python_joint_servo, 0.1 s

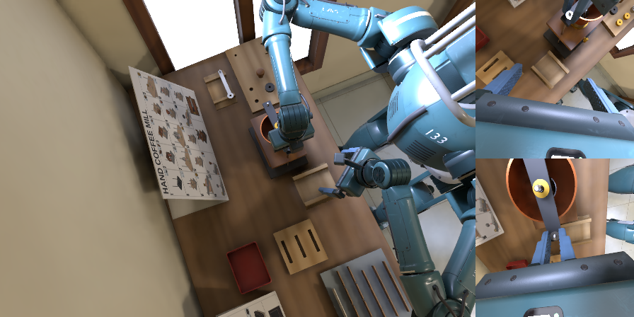R joints 105 35 -97 113 -78 88 -12, 392 -109 197, 0 -4 -100, -100 0 0, 16. L joints 100 37 -83 139 -98 73 -129, 317 17 238, 28 -41 -87, -82 -58 0, 110. Torso joints 377. Base. Camera 576 215 1241, -3 -31 -95, -93 37 -9
right.servo_j([1.837, 0.608, -1.700, 1.979, -1.368, 1.543, -0.217])
right.gripper.move(0.016)
left.servo_j([1.744, 0.640, -1.445, 2.421, -1.702, 1.272, -2.249])
left.gripper.move(0.110)
torso.move(0.377)
base.move(0.000, 0.000, 0.000)

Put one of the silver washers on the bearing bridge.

right.servo_j([1.832, 0.608, -1.704, 1.980, -1.375, 1.538, -0.216])
right.gripper.move(0.013)
